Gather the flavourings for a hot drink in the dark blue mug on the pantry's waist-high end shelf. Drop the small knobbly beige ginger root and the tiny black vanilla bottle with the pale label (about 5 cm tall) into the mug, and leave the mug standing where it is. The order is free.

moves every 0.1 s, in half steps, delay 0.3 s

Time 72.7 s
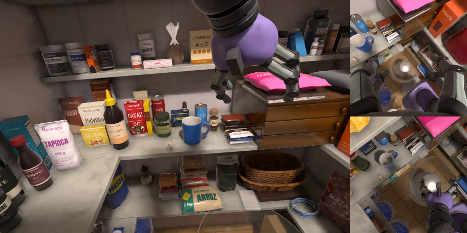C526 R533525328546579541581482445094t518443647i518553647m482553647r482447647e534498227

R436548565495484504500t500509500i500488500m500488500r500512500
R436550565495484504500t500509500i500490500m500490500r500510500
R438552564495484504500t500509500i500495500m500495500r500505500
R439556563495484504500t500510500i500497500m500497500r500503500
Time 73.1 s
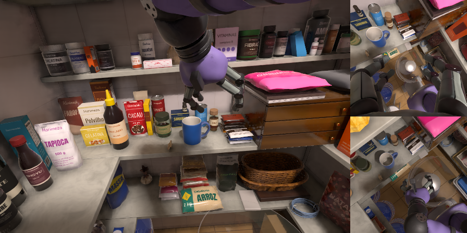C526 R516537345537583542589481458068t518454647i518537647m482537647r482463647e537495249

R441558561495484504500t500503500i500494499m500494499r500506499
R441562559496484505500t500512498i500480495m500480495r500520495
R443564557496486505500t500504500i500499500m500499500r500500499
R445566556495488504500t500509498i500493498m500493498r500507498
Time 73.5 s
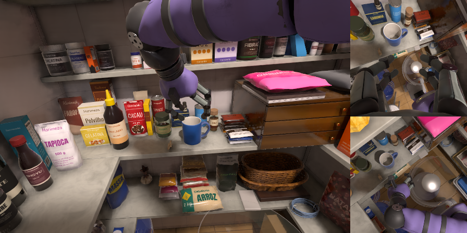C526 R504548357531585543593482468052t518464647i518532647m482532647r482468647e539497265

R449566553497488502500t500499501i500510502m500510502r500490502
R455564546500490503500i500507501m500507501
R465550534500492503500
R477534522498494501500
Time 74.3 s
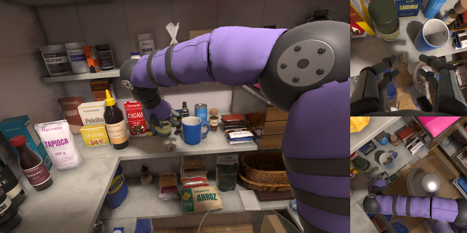C526 R484573377522588542597484483045t518469647i518530646m482530646r482470646e533509296

hold
R500504503
R498512507
R495526514
R492542523
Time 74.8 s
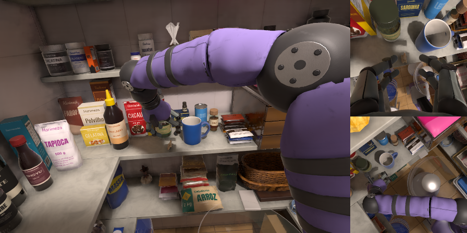C526 R484573377522588543597484484045t518469647i518530646m482530646r482470646e533509296

R495548526
R498546524t500501500
R503540520t500507500i500494500m500494500r500505500e502518526
R504536519t500512500i500489500m500489500r500511500
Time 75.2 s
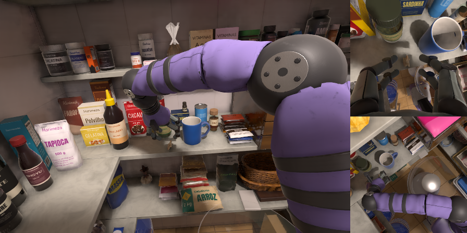C526 R483580381522588542597484483045t518469647i518530646m482530646r482470646e531512299

R506532515t500512500i500488500m500488500r500511500
R504522509t500513500i500488500m500488500r500511500
R504514505t500506500i500490500m500490500r500510500
R502506503t500505500i500495500m500501500r500499500
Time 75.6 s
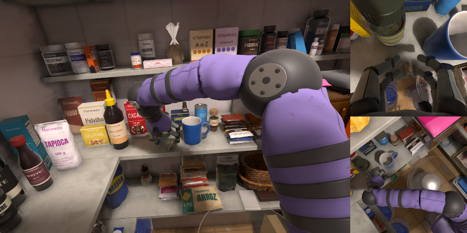C526 R484589386522588542597484483030t518478647i518524646m482524646r482476646e531516305

Ri500499500m500497499r500502500
Rt500507497i500492496m500487495r500511496
Rt500514493i500482491m500476490r500523491
Rt500520489i500473485m500467483r500533484
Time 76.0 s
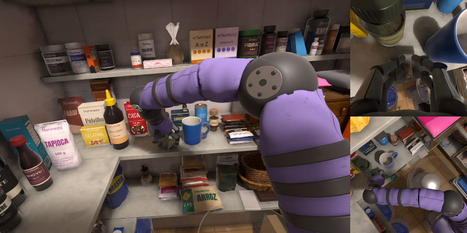C526 R484591387522588542597484483011t518487647i518514647m482520647r482480647e531517306

Rt500515492i500479488m500468484r500532484
Rt500513493i500482490m500469485
Rt500512494r500531485
R500492500i500483491m500470486
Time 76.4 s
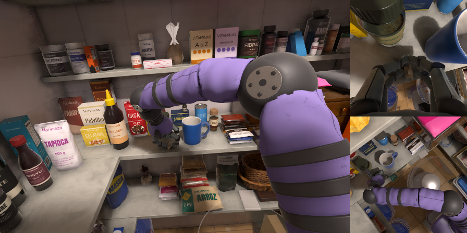C526 R484592387522588542597484483000t518495643i518505642m482517646r482481647e531517306

R500482500m500471486r500530486
R500462500500498503500t500511494
R500440500500496503500i500484491r500529486
R503422500500494503500i500484492m500472487
R503412500501492504500e514484482
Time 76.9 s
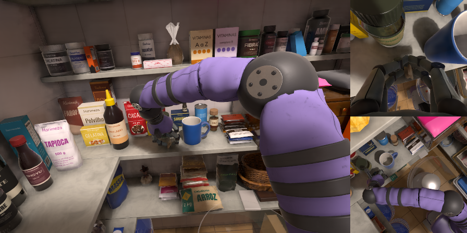C526 R484589387521588543597484484000t518495643i518505642m482517646r482481647e531516305

R512414503502492506500t500510494i500485492r500528487e520486483
R522424509502490506500e524488485
R526448511501490504500m500473487
R524476512501492504500
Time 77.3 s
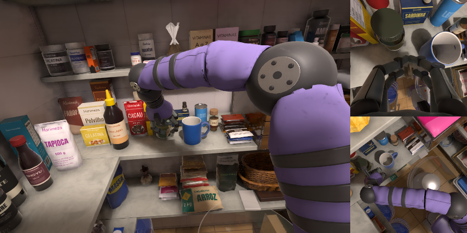C526 R485572387516588544599488489000t518495643i518505643m482517646r482481647e534513301

R516492508i500484492m500472487
R507498502t500511494i500484491r500529486
Rm500471486
R500500500
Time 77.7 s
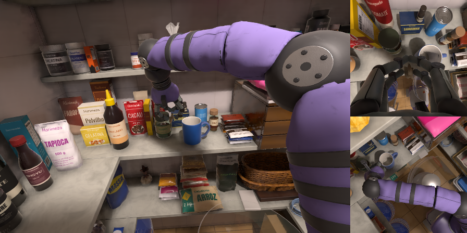C526 R489562390510589545599491495000t518495643i518505642m482517646r482481647e538511299

hold
R505500504500498500500
R515500506500496503500
R531498514501492504500
R548496521500488507500
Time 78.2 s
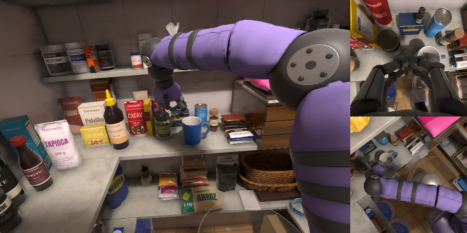C526 R491562390510588546600491496000t518495643i518505642m482517646r482481647e539511299

R559500526502486509500
R562504529502484509500
R548516524500488507500
R531532514501492504500
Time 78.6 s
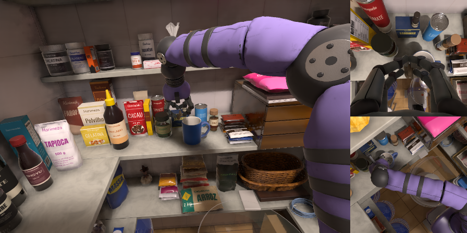C526 R498562394503589546600495502000t518495643i518505642m482517646r482481647e544510298

R515534506t500508496i500488494m500475489r500525489
R507526502t500496500i500502500m500489496r500512495e515504506
R501518502498500501500t500483503i500516504m500504500r500497499e510504507
Rt500480503i500521504m500509500r500493500e504502502
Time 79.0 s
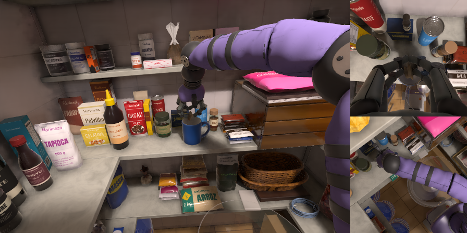C526 R507568398495588547599499511000t518495643i518505642m482517646r482481647e553510298

R499500498500500500500m500510500r500493500
hold
Rm500503500
hold
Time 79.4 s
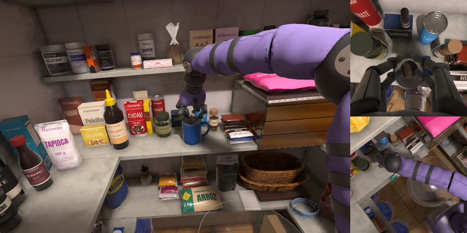C526 R507570399495588547599500511030t518476646i518522646m482524646r482476646e554511299

Rm500499500r500501500
Rt500498500i500502500m500501500r500499500
R500490500
R500478500503498500500
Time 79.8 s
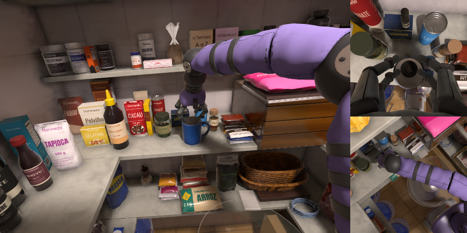C526 R507570399495588547599500511036t518474647i518526646m482527646r482473646e554511299

R500464503510498503500
R498452511515496504500
R496456525522494503500
R494472542528494504500
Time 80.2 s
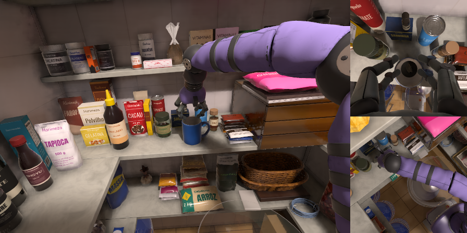C526 R507567399494587548599500511040t518472647i518528646m482528646r482473646e554510298

R494486552529492506500
R492490556531492504500
R493494555531492504500e506508511
R493494548526492505500
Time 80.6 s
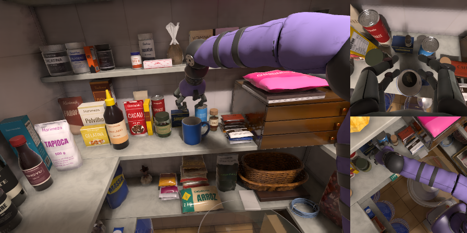C526 R506559406490577562599501516040t518472647i518528646m482528646r482472646e554508295

R496496535521496504500
R496496521514498502500
R496496508
R502498503503498500500
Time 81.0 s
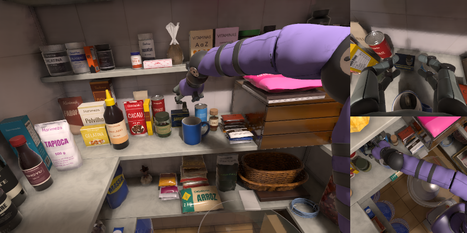C526 R505557419483562577598500521040t518472647i518528646m482528646r482472646e554510297

hold
R499500498500500500500
hold
R500500500
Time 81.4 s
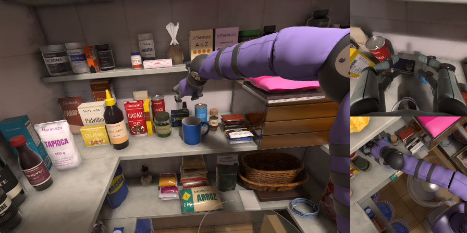C526 R504557420482559579597500523040t518472647i518528646m482528646r482472646e554510298

R501504504
R498510511
R496520521
R493528528
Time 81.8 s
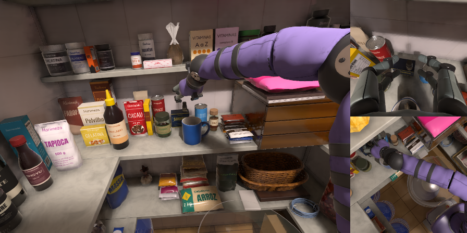C526 R504557420482559579597500522040t518472647i518528646m482528646r482472646e554511298

R493528530
R493526528t500502500i500499500m500499500r500501500
R497518522t500507500i500493500m500493500r500507500
R496512515t500512500i500488500m500489500r500512500
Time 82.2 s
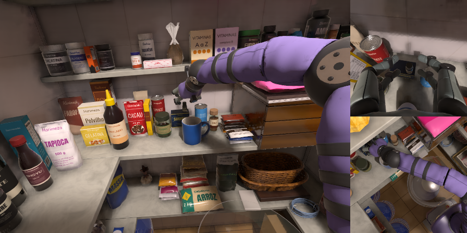C526 R503563426482559578597500522040t518472647i518528646m482528646r482472646e553514304

R497506510t500512500i500488500m500489500r500512500
Rt500511500i500488500m500488500r500512500
Rt500505500i500495500m500495500r500505500
Rt500504500i500495500m500499500r500505500
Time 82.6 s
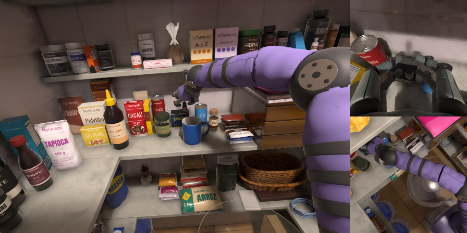C526 R502566430482559579597500522020t518483647i518519647m482520646r482482647e552517308

Rt500503498i500495498m500493497r500507497
Rt500510495i500486493m500484493r500517492
Rt500514492i500479488m500475488r500524487
Rt500513493i500481489m500474487r500525487
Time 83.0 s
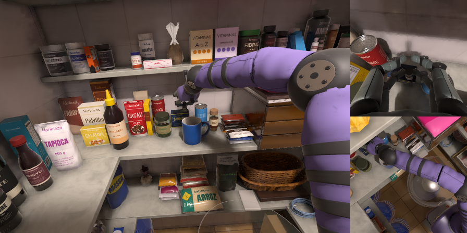C526 R502566430482559579597500522006t518489646i518511646m482517647r482486647e552517308

Rt500513493i500481489m500471485r500527485
Rt500514492i500479488m500469483r500529483
Rt500515492m500468483r500530483
hold
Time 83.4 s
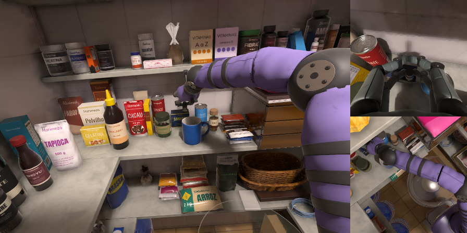C526 R502566430482559579597500522000t518494643i518505642m482515646r482488646e552517307

R502494496
R503486490t500514492m500469483
R504474479497500500500m500469484r500529484
R508460464492500499500i500480488m500470484
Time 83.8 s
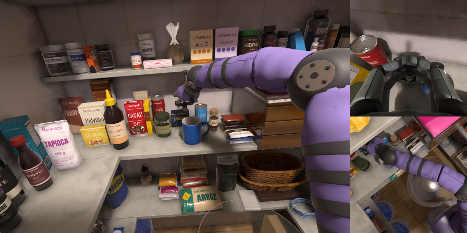C526 R502565430482559579597500522000t518495643i518505643m482515646r482488645e552517307

R510458450492500499500r500528484e521476464
R512464439493500498500
R509478446493498498500
R504490462494498499500
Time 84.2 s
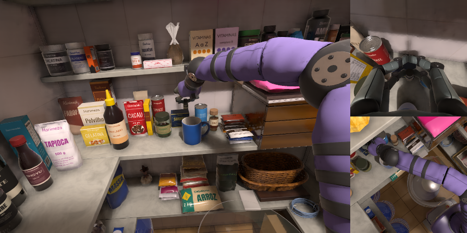C526 R503559424482562577597500522000t518494643i518505642m482515646r482488645e553514304

R503498480
hold
R500498497
hold
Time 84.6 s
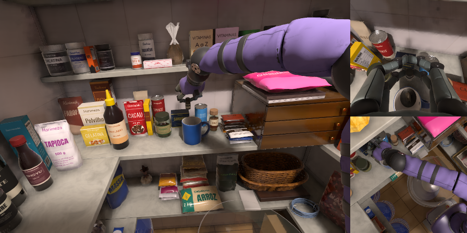C526 R505555414482565574597500523000t518494643i518505642m482515646r482488645e556509295

hold
hold
R500498487497500500500
R504498472494500499500
R507498450492500496500
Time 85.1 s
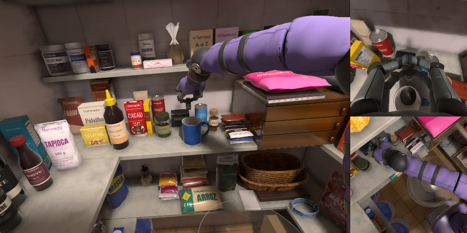C526 R505555413482565574597500523000t518494643i518505642m482515646r482488645e556508294

R509502436489500496500
R507518442489500498500
R507536460492500499500e509492478
R504548482e508500494
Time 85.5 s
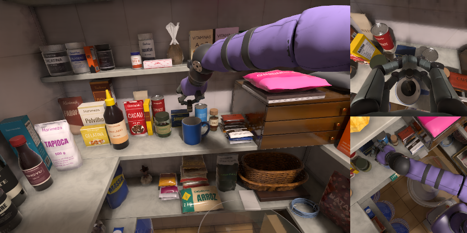C526 R506555403484569570597499523000t518494643i518505642m482515646r482488645e556504286

R502552493t500513493i500481489r500528485e501502504
R499544498t500506496i500489494m500479490r500519490e498504507
R500532500t500492501i500506501m500495498r500502498e498502507
R500516500t500483503i500518504m500508501r500489501e499502506
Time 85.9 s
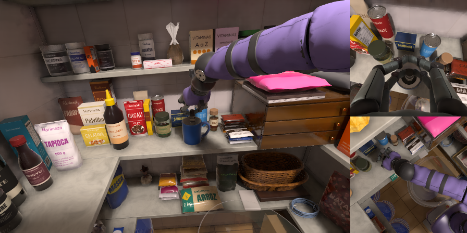C526 R507564397484572568597500523000t518494643i518505642m482515646r482488645e557503283

Rt500483503i500519504m500510501r500488501e501500502
Rm500511501r500488501
Rm500506500r500494501
Rm500501500r500498500
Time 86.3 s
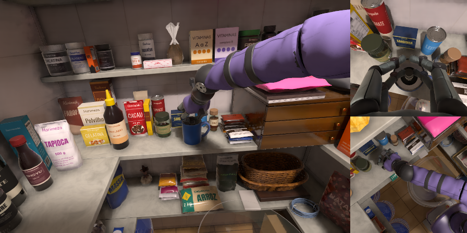C526 R507570397484572567597500523014t518484645i518513645m482517646r482483646e556504285

Rr500501500
hold
hold
R500490497497500500500t500496500i500505500m500504500r500496500
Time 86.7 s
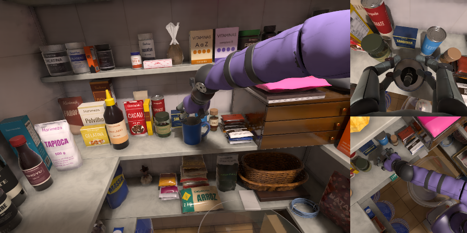C526 R507569397484572567597500523032t518476646i518523646m482525647r482475647e557504285

R502476493t500491500i500510500m500510500r500491500
R505456484494500499500t500486500i500515500m500515500r500485500
R507438470490500497500t500487500i500514500m500513500r500487500
R511432452485498496500i500509500m500509500r500491500
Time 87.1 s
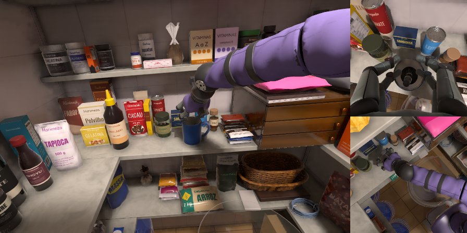C526 R507567397484573567597500523039t518472646i518527646m482527647r482473647e557504284

R516432441482498496500
R516442438482500496500
R514454442485500496500
R511468457489500496500
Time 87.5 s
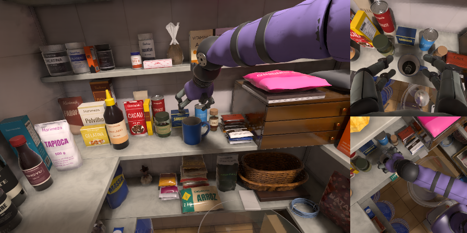C526 R510553387485579559597500524065t518459646i518540647m482540647r482460647e557500276

R507482472493500498500e498496487
R503492488e503500498
Re501502502
hold
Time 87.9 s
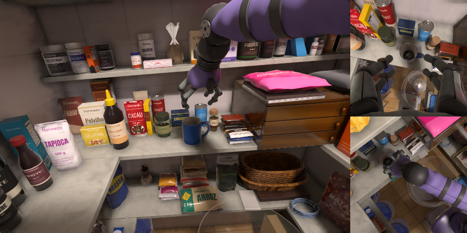C526 R512546378487584553597499524065t518459646i518540646m482541647r482460647e554498269

hold
hold
hold
hold
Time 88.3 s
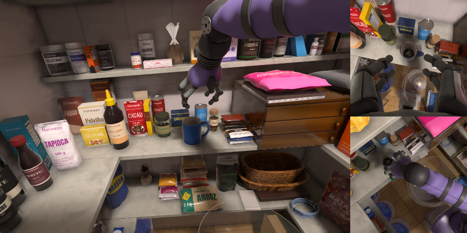C526 R512546377487585552597500524065t518459646i518540646m482541647r482460647e555498269

hold
hold
R500500500
hold
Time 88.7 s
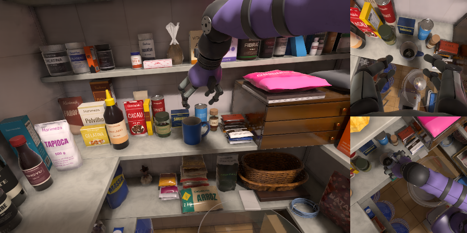C526 R512546377487585552597500524065t518459646i518540646m482541647r482460647e555498269

hold
hold
hold
hold
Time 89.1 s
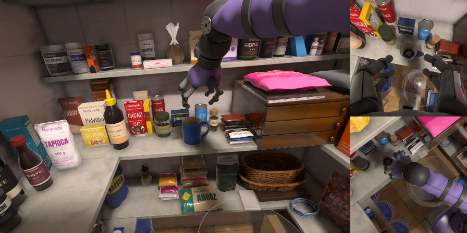C526 R512546377487585552597500524065t518459646i518540646m482541647r482460647e555498269

done
